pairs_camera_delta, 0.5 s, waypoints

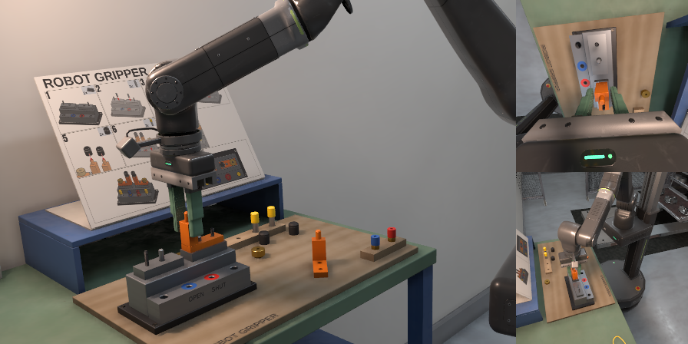R -111 86 977, 7 97 24, -67 -14 73, 31. Base. Camera 1308, -6 -97 -25

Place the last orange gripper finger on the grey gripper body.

position x=+7 y=-49 z=-12 rotation rx=+0.0 ry=-0.7 rz=+0.1 grip=+17 | base forward=+0 left=+0 turn_left=+0.0
